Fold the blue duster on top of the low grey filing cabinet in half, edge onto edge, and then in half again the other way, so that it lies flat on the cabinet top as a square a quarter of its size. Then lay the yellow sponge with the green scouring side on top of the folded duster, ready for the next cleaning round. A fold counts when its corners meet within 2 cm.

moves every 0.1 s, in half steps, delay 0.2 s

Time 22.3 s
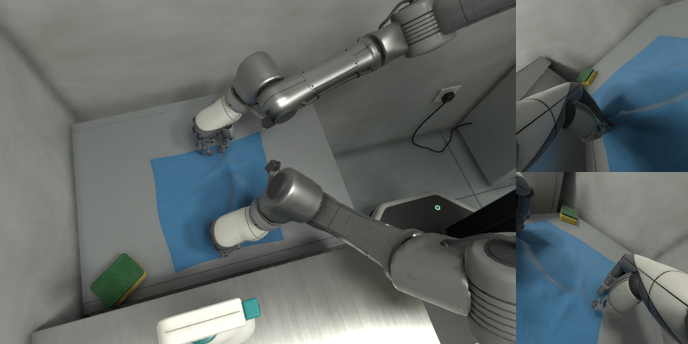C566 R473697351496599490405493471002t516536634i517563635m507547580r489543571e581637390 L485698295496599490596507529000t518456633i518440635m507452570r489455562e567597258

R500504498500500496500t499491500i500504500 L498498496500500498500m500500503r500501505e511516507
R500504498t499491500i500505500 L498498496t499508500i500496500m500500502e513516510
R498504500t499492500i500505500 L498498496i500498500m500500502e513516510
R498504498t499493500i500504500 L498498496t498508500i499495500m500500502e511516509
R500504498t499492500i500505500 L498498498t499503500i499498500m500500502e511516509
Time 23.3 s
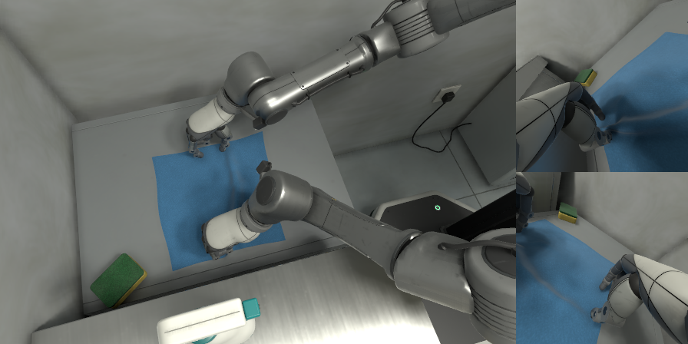C566 R470697350499600491404497471025t514520634i517576635m507547580r489543571e577635389 L482698294499600490596504529014t515472634i516429635m507452580r489457571e571603260

Ri500503500
R500504500t499497500i500504500
R498502500t499496500i500505500 Lt500498500i500503499
R498502500 Lt501493499i501507498m500501497r500500498
R498502500 Lt501493499r500500497
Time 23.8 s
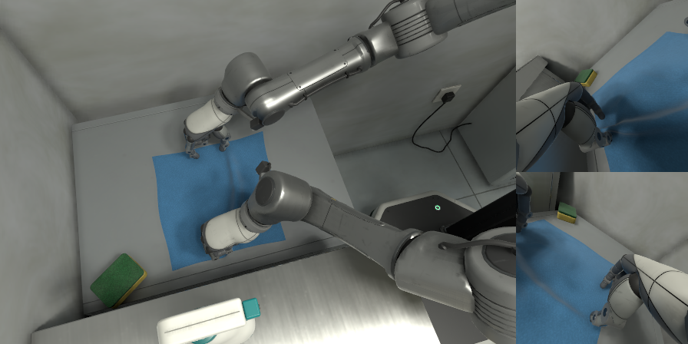C566 R469697349500600491404497471033t513515634i516581636m507547580r489543571e576635388 L482698294499600490596504528016t515473634i517428635m507452580r489457571e571603261

Rt500499500 Lt500500501i499496501m500500501r500500501
R502502500t500502500 Lt499504501i499494502
Lt499505501
Rt501504500 Lt499505500
Rt501505500
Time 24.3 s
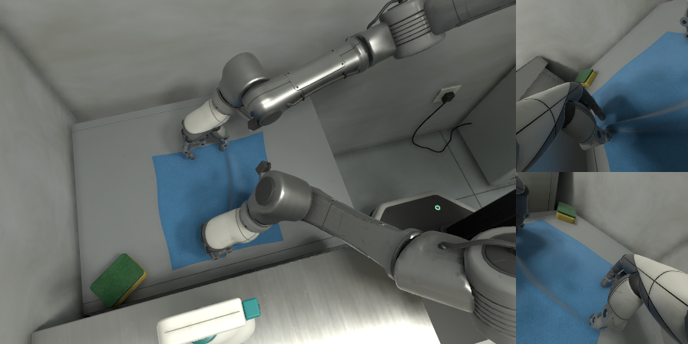C566 R468697349500600491404497471038t512511634i516585636m507547580r489543571e575635387 L482698294499600490596504529011t515469634i517429635m507453580r489457571e571603261

Rt501505500
R502502498t501505500 Lt500502501
Rt501505501
Lt500501501
hold
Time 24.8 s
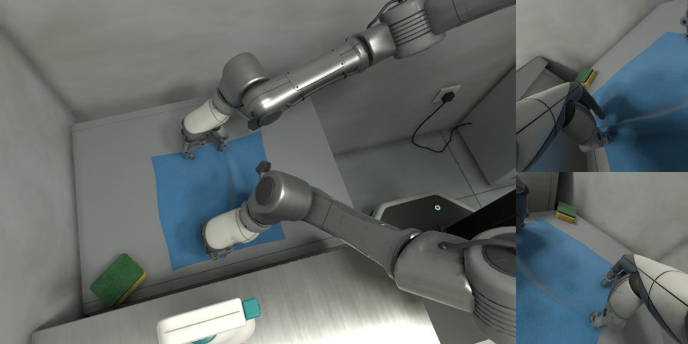C566 R467698349500600491404497471035t513515634i516585636m507547580r489543571e575635387 L482698294499600490596504529016t515472634i517428636m507453580r489457572e571603261

Rt501504500 L504500498
R502506500500500498500 L504502498502500496500t500501500
R502506498503500494500 L504504497503500492500
R500506498503500492500 L502504496503500492500t500501500
R500506498503500494500t500502499 L502504496503498494500
